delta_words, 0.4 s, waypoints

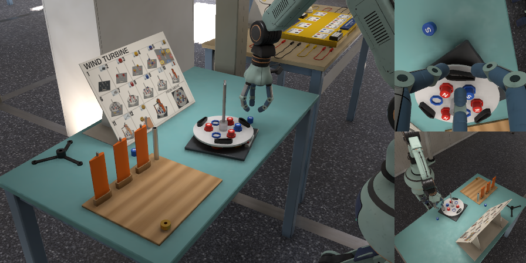R 187 608 1216, -8 100 -1, 6 0 -100, 33, tips 0 -25 147, 21 12 147, -22 13 146. Base. Camera 713, 0 50 86, 100 0 0

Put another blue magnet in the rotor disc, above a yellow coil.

R right 4 down 33 away 68 tipnear 4 cw 1 tipright 7 open 1t500500500i500500500m500500500 B500500500
